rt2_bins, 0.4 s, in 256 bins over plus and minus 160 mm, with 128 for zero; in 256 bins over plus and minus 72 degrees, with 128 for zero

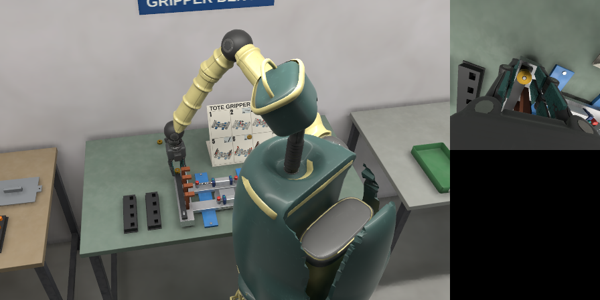R 730 -105 92, 0 -1 -100, -45 -89 0, 33. Base. Camera -454 759 1568, 52 -51 -68, -69 -72 2

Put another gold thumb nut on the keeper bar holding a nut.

0 128 128 136 128 128 129 180 128 128 128
